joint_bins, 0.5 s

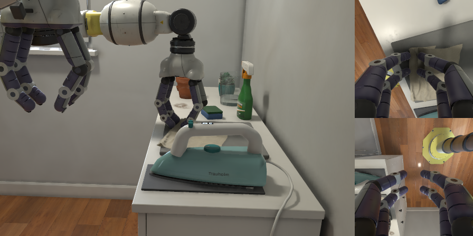R joints 117 27 -84 118 -61 95 124, 450 -88 1019, 0 0 -100, -86 51 0, 40, tips 30 -33 234, 29 33 235, -29 33 235, -29 -33 234. L joints 97 11 -94 48 -83 93 -9, 920 158 838, -1 -1 -100, 69 -72 0, 20, tips 29 23 233, 29 -22 234, -29 -23 234, -29 22 234. Torso joints 473. Camera 331 -857 1201, 47 83 -29, 87 -49 2

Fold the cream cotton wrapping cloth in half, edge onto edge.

128 128 128 128 128 128 128 51 128 128 128 128 128 128 128 128 128 128 128 128 128 128 128 128 128 128 128 6 128 121 126 128 138 125 128 139 124 128 118 125 128
